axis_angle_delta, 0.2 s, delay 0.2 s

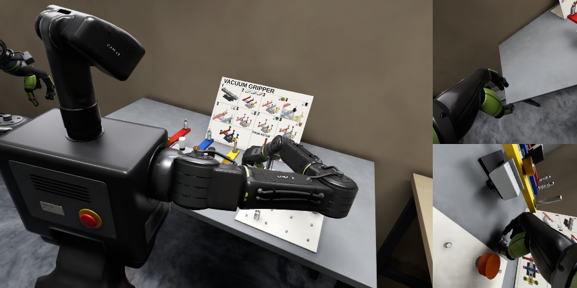R 514 -308 13, 40 -9 -91, 22 97 0, 14, tips 15 27 124, 15 67 125, 6 43 74, -10 40 66, -21 39 60. L 329 421 266, 0 0 -100, -100 0 0, 42, tips 15 -19 124, 23 -76 125, 6 -76 125, -10 -40 66, -21 -39 59. Base. Camera -358 -343 660, 83 18 -53, 25 -97 6

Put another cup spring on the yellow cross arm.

right position: 0.0 0.0 -0.5; rotation: -0.63 -0.76 -0.15 0.1; gripper: 1.1; thumb: 0.0 0.4 0.0; index: 0.0 -0.1 0.0; middle: 0.0 0.0 0.0; ring: 0.0 0.0 -0.1; little: 0.0 -0.1 -0.1
left gripper: 4.3; thumb: 0.0 0.0 0.0; ring: 0.0 0.0 0.0; little: 0.0 0.0 0.0
base: 0.0 0.0 0.0
